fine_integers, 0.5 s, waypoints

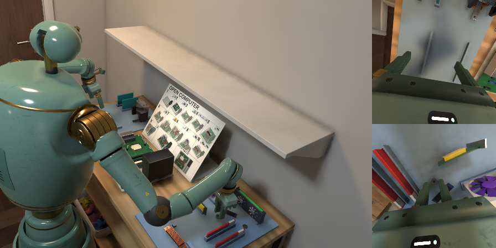R 404 -543 37, 0 0 -100, 42 91 0, 25. L 468 319 123, 25 -4 -97, -17 -98 0, 110. Base. Camera -404 -942 964, 68 51 -53, 66 -75 11
40359,-54296,3750,-6802,-30626,-8,2512,46765,31946,12337,30815,-2701,3983,10967,0,0,0

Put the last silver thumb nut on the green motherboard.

39960,-54063,2427,-6828,-30739,37,2512,46766,31948,12335,30811,-2700,3982,10967,3,-4,0
